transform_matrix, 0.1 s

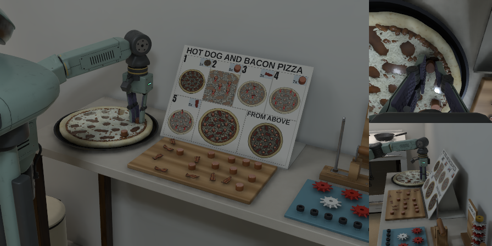R 824 24 41, 0 0 -100, 0 -100 0, 16. Camera -501 -775 711, 82 39 -41, 44 -90 3
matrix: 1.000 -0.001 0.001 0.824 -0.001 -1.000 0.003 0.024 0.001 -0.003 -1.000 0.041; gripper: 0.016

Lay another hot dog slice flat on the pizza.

matrix: 1.000 -0.001 0.002 0.824 -0.001 -1.000 0.003 0.023 0.002 -0.003 -1.000 0.041; gripper: 0.027
